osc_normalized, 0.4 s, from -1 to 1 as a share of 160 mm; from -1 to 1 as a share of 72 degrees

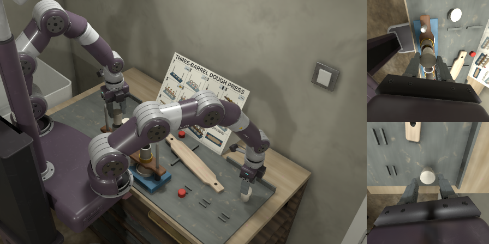R 477 -451 89, 0 1 -100, 100 9 0, 52. L 344 79 236, 0 0 -100, 94 -34 0, 40. Base. Camera -467 -836 1226, 61 45 -65, 62 -78 4

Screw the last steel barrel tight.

[0.000, 0.000, -0.005, 0.000, 0.000, 0.000, -0.10, -0.015, -0.003, -0.027, 0.000, 0.000, 0.000, 0.22, 0.000, 0.000, 0.000]
